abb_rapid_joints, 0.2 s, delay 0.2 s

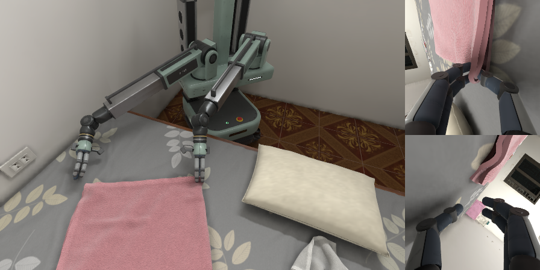R joints 74 78 272 77 -52 -130, 447 -906 47, 89 -34 -31, 45 49 75, 33, tips 0 -26 145, 12 25 146, -12 25 147. L joints -52 83 265 -38 -39 49, 652 -439 37, 74 -31 -60, -55 23 -80, 1, tips 0 12 146, 12 -7 148, -12 -4 148. Torso joints 197. Camera 1067 -612 775, -63 28 -73, 39 92 1
T_ROB_R: MoveAbsJ [74.5,77.6,271.7,77.0,-51.6,-130.1], vmax, fine, tool0;
T_ROB_R: g_MoveTo 33.3;
T_ROB_R: Set_thumb [0.0,-25.5,145.5];
T_ROB_R: Set_index [11.5,25.0,146.4];
T_ROB_R: Set_middle [-11.5,24.7,146.8];
T_ROB_L: MoveAbsJ [-51.6,82.6,265.2,-37.5,-39.2,48.8], vmax, fine, tool0;
T_ROB_L: g_MoveTo 0.8;
T_ROB_L: Set_thumb [0.0,12.4,146.1];
T_ROB_L: Set_index [11.5,-7.0,147.6];
T_ROB_L: Set_middle [-11.5,-4.0,148.0];
Set_torso [196.7];

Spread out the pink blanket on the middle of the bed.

T_ROB_R: MoveAbsJ [73.5,78.7,249.3,70.8,-50.0,-117.8], vmax, fine, tool0;
T_ROB_R: g_MoveTo 49.7;
T_ROB_R: Set_thumb [0.0,-34.6,145.5];
T_ROB_R: Set_index [11.5,33.0,146.4];
T_ROB_R: Set_middle [-11.5,32.7,146.8];
T_ROB_L: g_MoveTo 0.0;
T_ROB_L: Set_thumb [0.0,-18.8,128.1];
T_ROB_L: Set_index [11.5,17.3,134.3];
T_ROB_L: Set_middle [-11.5,21.3,133.3];
